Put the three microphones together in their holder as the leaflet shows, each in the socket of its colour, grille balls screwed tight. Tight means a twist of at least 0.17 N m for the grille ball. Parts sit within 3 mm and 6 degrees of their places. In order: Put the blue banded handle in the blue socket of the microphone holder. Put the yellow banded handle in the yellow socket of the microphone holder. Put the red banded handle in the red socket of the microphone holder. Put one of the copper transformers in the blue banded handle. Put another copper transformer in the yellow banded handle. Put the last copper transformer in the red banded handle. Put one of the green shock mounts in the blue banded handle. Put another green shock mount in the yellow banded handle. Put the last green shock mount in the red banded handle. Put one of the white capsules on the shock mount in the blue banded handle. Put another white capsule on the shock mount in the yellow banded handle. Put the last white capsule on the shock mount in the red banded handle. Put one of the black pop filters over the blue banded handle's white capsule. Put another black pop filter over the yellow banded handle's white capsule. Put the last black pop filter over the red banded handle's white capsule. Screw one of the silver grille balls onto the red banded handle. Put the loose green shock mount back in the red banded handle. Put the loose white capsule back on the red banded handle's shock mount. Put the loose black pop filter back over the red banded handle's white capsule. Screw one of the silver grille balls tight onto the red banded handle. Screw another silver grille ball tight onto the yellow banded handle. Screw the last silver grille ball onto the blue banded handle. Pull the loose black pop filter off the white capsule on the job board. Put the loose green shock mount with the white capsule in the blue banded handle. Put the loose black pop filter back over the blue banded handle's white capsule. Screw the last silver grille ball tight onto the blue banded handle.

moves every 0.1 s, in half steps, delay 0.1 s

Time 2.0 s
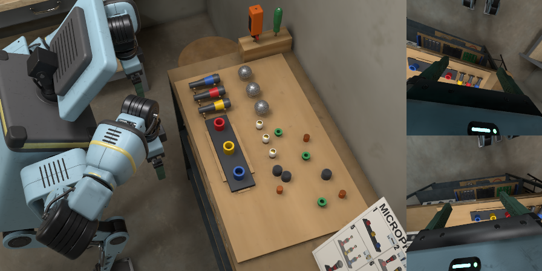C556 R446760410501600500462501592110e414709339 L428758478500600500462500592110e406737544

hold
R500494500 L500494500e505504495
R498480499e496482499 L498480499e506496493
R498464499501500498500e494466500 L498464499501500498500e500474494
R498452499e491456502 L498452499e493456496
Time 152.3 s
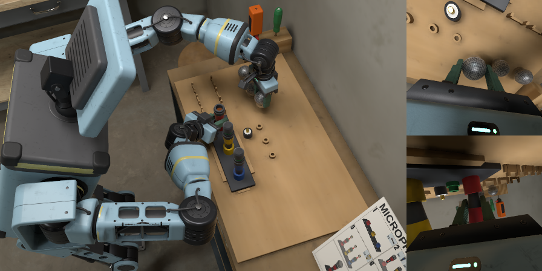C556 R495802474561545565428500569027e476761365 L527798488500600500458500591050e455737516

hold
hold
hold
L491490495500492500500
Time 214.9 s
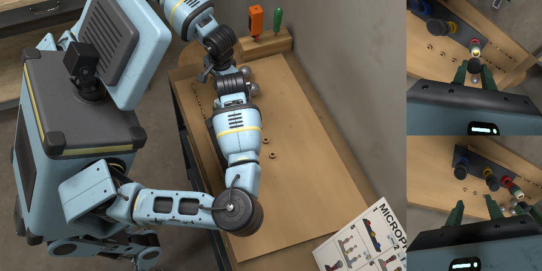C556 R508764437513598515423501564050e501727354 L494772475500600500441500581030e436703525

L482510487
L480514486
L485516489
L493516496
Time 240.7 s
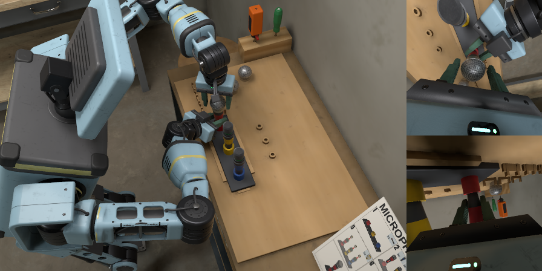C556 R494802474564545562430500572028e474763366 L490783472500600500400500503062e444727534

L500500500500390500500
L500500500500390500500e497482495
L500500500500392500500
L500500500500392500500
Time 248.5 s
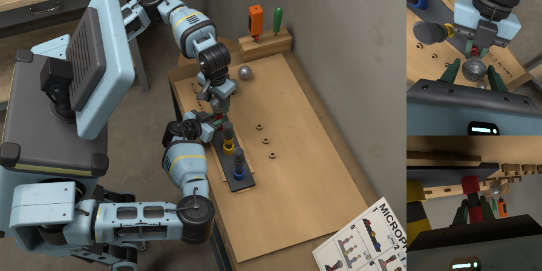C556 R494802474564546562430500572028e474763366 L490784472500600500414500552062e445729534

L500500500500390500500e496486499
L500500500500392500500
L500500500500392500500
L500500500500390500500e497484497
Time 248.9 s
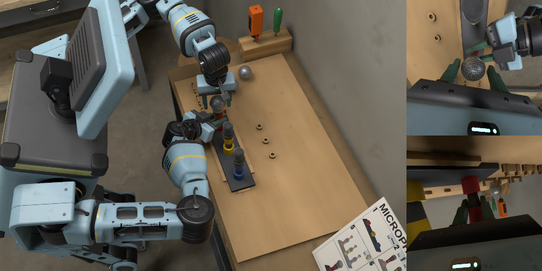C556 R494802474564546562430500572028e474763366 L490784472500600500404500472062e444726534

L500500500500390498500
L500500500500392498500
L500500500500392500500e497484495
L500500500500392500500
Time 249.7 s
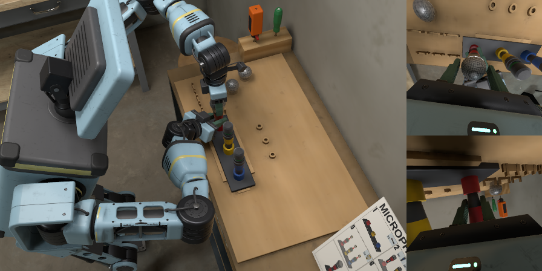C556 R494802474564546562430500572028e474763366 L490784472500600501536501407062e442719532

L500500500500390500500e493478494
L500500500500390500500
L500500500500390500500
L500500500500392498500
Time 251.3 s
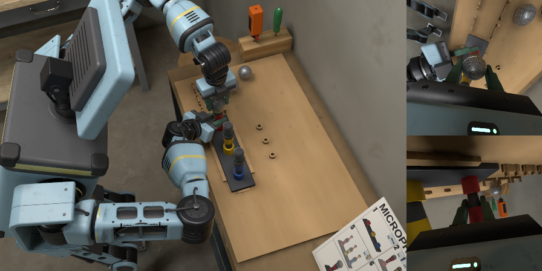C556 R494802474564545562430500572027e474763366 L490784472500600501591499540049e440710528

hold
hold
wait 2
L500500500500534502500
L500502500500568502500
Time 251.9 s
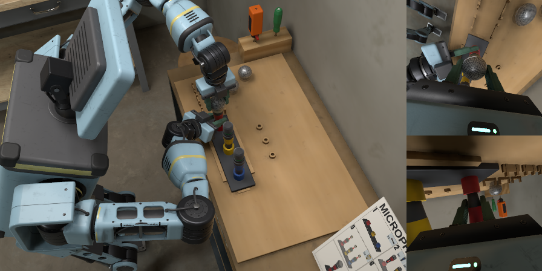C556 R494802474564545562430500572027e474763366 L490784472501600501593499538049e441711528

L498502500500588502500
L498502500500598500500
L498502500500600500500e504516507
L500502500500600502500
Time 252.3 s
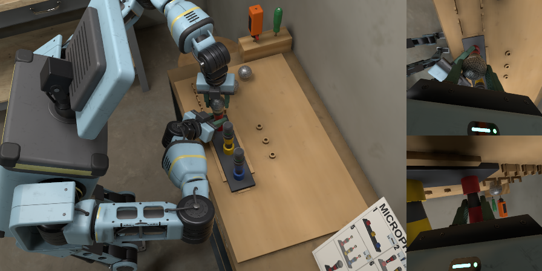C556 R494802474564545562430500572027e474763366 L490784472501600501596500471049e442715530

L500502500501602502500
L500502500500602500500
L500502500500602500500
L500502498500602500500e503514505
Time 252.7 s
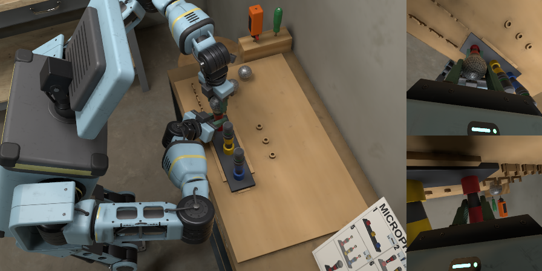C556 R494802474564546562430500572027e474763366 L490784472500600501549501413049e443719532

L500502498500602502500
L500502498500602502500
L500502498498602500500
L500502498498602501500e500512506
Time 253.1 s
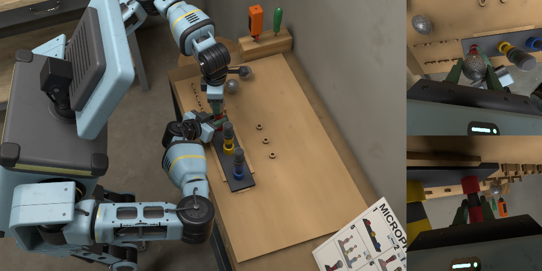C556 R494802474564546562431499572027e474763366 L490784472500600502474502404049e444723533

L501502496498602501500
L499502496498602501500
L499502496498602501500
L499502496497602503500
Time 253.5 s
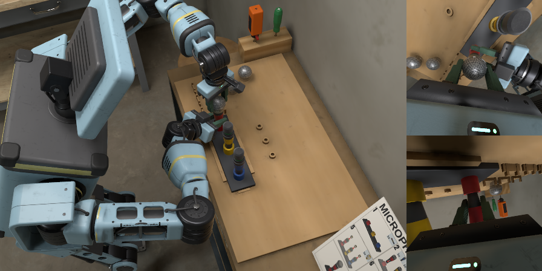C556 R494802474564546562431499572027e474763366 L490784472501600502414502449049e444726534

L497502495497604503500e501512504
L497502495497602503500
L497502495499602504500
L497502497501602504500
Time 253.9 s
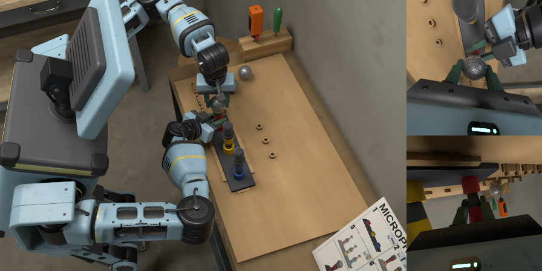C556 R494802474564545562430499572027e474763366 L490784472502600501403502523049e444729535

L497502497501602504500e505510497
L497502497501602504500
L497502497501602504500
L498502500501602504500e504512499
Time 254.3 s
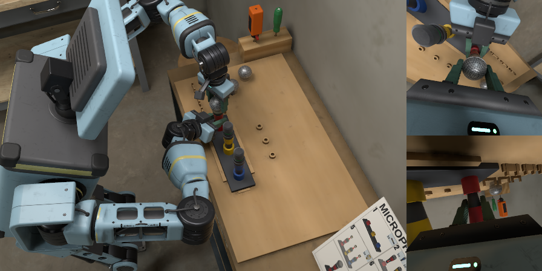C556 R494802474564545562430499572027e474763366 L490784472501600501447500585049e445731535

L498502500501602502500
L498502500500598502500
L498502500500576502500e502504500
L500502498500552502500
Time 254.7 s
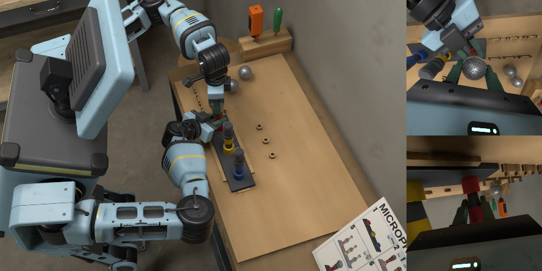C556 R494802474564546561431500572027e474763366 L490784472500600501516499599049e445733535

L500502498500528500500
hold
hold
R501500502498498500523 L499502498500502500521
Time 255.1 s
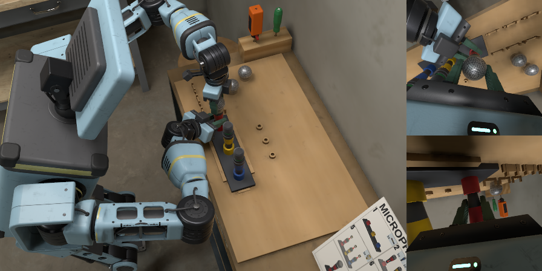C556 R494802474564546561431500572027e474763366 L490784472500600501532499595049e446733535

hold
hold
R502500500
hold
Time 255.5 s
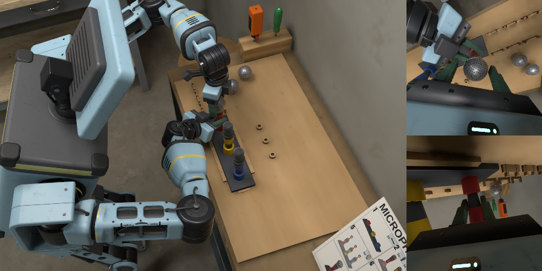C556 R494802474564546562431500572043e474763366 L490784472500600501533499594070e446733535

hold
hold
hold
R487498484 L500478500
R471498468 L500452500
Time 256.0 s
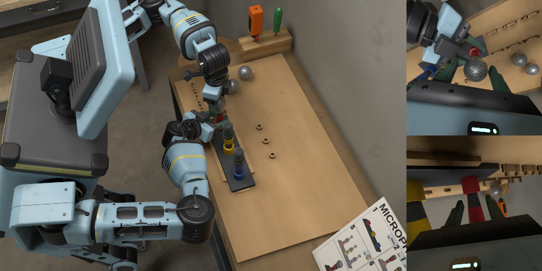C556 R493802473564546562430500572050e474763365 L490782472500600501533499594070e446733534

R459496457e500500467 L500430498500496500500
R455496450e499500463 L501426504500492500500
R462494439e500494451 L511442532500482500500
R474498430500498500500e496494433 L519466563500470500500
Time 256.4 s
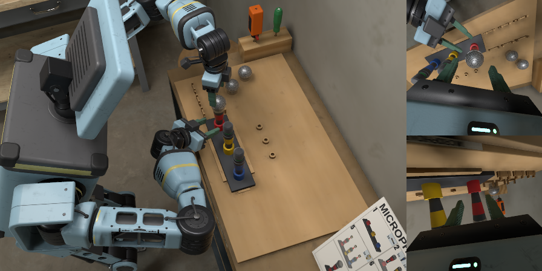C556 R484800461564546562430500572050e474763356 L491768474500600501526499596070e444726534

R500498419500496500500e489490411 L526488585500464500500
R519498416500496500500e485482397 L528502594500462500500
R535500428500496502500 L528514594500464500500
R544498449 L528520594500464500500
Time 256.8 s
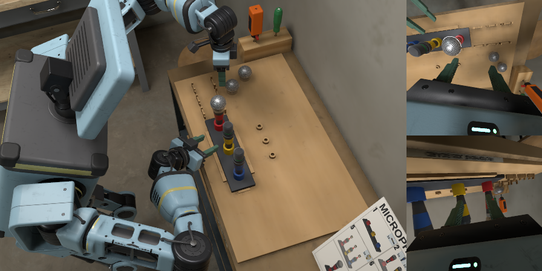C556 R487800444562546564428500570050e471760337 L497767494500600500499500600070e438728542

R535500474 L526534587500466500500
R521500491 L522548576500466500500
R509500498 L516564558500470500500e487524519
R504500499 L513574540500474498500e490522516
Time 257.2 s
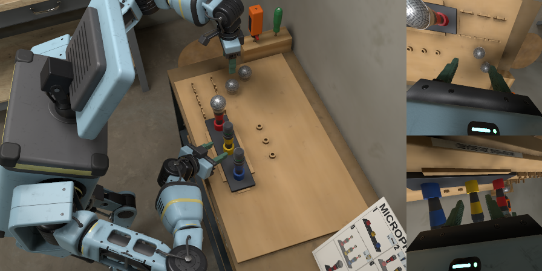C556 R492800441562546564428500569050e469758332 L502778510499600500474500597070e435733547

L508580527500480498500e493528513
L504580516500484500500e500536508
L502576507500486500500e501532504
L501566502500490500500
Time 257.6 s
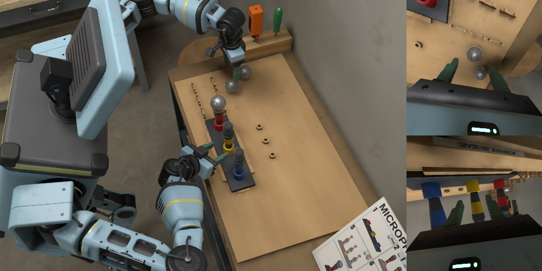C556 R492800441562546564428500569050e469758332 L503795514499600500461500592070e434740549

L502538500500494498500
L498528500
L500508498
hold
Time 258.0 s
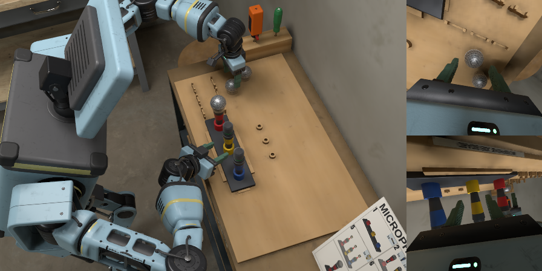C556 R492800441562546564428500570050e469758332 L503801514500600500458500591070e434742549

hold
hold
R514504512500500500492 L500514500
R527510523 L498530500
R532510531 L498540500
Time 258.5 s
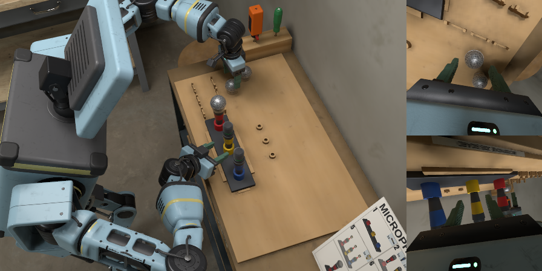C556 R494801442562546564428500569042e470759334 L503804514500600500458500591070e434744549

R530506530 L500538500
R526502527e512496528 L500534500
R521500522e510492525 L500528500
R513500514 L498516500
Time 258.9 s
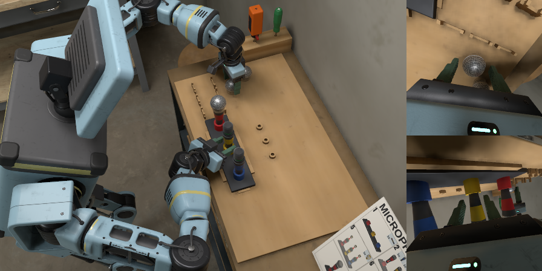C556 R500802449562546564428500570042e472758340 L503812514500600500458500591070e435748549

hold
hold
L500500500500500500460
L500500500500500500460
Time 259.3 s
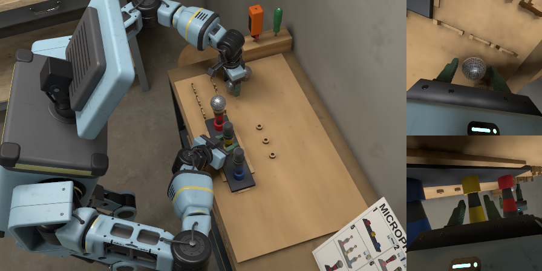C556 R501802450562546564428500569042e472758341 L503813514500600500458500591070e435748549

L500500500500498500460
L500500500500500500460
L500498500500500500490
L502486500500500500490
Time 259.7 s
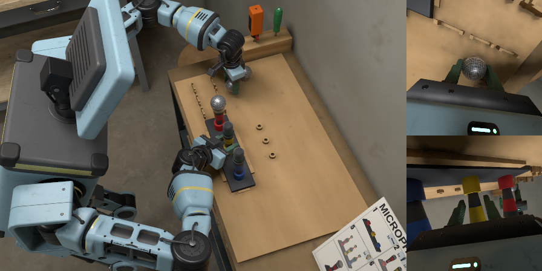C556 R501802450562546564428500569042e472758341 L503813514500600500458500591050e435748549

L502468500500500500490
L500450500e496470501
L500442500
L500448500
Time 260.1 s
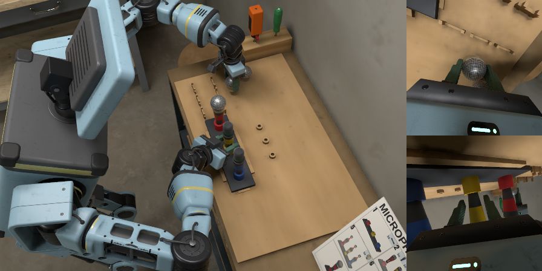C556 R501802450562546564428500570042e472758341 L503804514500600500458500591050e434743549

L500462500
L500478500
R500498500
hold
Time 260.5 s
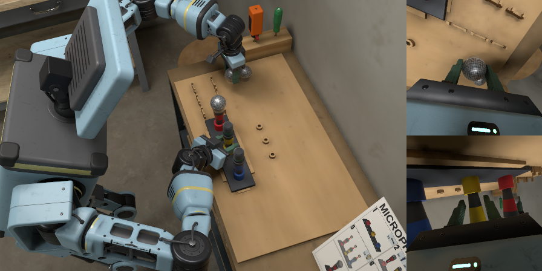C556 R501802450562546564428500569042e472758341 L503798514500600500458500591050e434741549

hold
R500500500 L505484481500494500500
R500500500500500500495 L508466459500486500500
R500500500 L512450437500478500500
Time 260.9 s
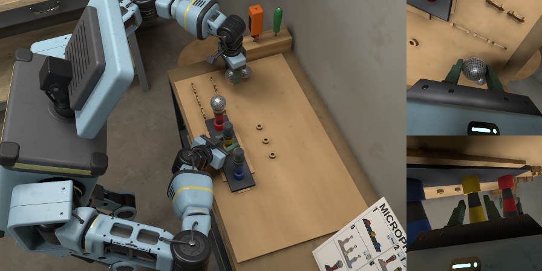C556 R501802450562546564428500570041e472758341 L504794510500600500454500589050e436739547

R500500500500500500493 L515440423500474500500
L514436419500472500500
R500500500500500500497 L514434419500472500500
L515434417500472500500e534460440
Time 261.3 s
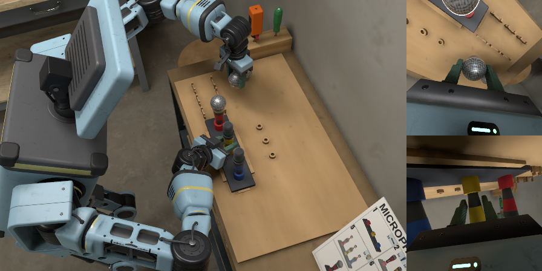C556 R501802450562546564428500570031e472758341 L506781493500600500436500577050e444733537

R498500500500500500497 L513436415500472500500e530458437
L505444413500472500500e528464437
R500500500500500500496 L496454408498470500500e523466440
L481472404498468500500e517476451
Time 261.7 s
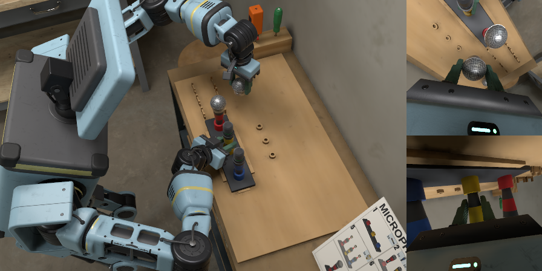C556 R501802450562546564428500570028e472758341 L508768473499600500421500561050e450724523

R500500500500500500492 L466490405500470500500
L465502417500476500500
R500500500500500500490 L469506434500480500500
L479510460498488500500
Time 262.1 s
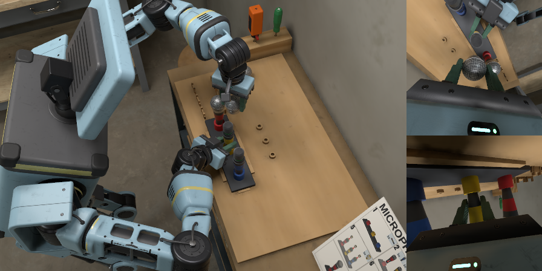C556 R501802450562546564428500570027e472758341 L500768455500600500410499544050e453722515

L490508481
L497506495
L500504498500500500500
L500502500
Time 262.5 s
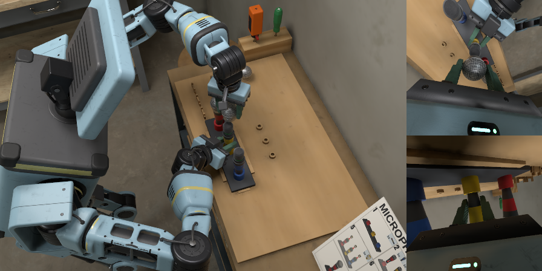C556 R501802450562546564428500570027e472758341 L499769453500600500410500543050e453723514

hold
hold
hold
L497504489
L493506480
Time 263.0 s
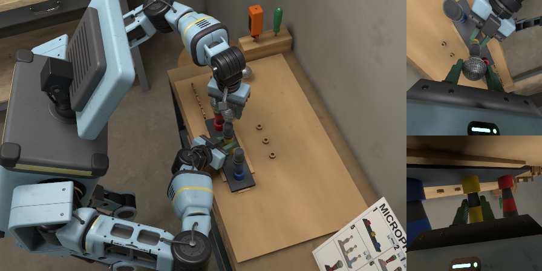C556 R501802450562546564428500570027e472758341 L499769452500600500410500543050e453723514

L493510480
L496510484
L496512491
L499512498
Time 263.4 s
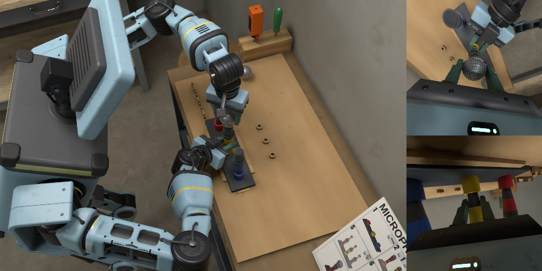C556 R501802450562546564428500570027e472758341 L497772448500600500410500543050e454723512

L500514500
L500514500
L500522500
L500528500
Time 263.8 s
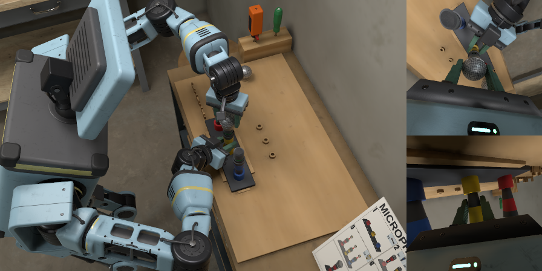C556 R501802450562546564428500570027e472758341 L497775448500600500410500543050e455725512

L500530500
L500528500
L500526502
L500520502
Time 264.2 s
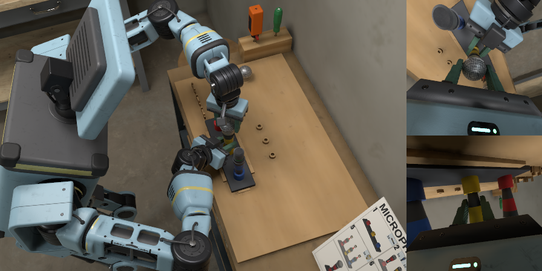C556 R501802450562546564428500570027e472758341 L497782448500600500410500543050e455728513

L500512500
hold
hold
L500504500500532500500e500500500
L500504500500568500500
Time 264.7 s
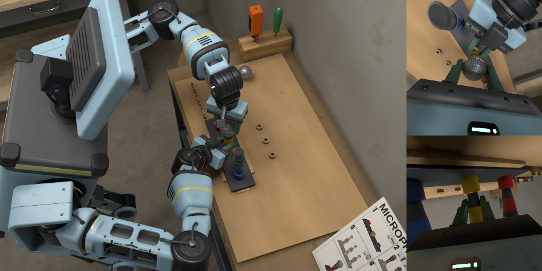C556 R501802450562546564428500570027e472758341 L497783448500600500411500545050e455729513

L500504500500588500500
L500504500500598500500
L500504502500602500500
L500504502500604500500e501508502
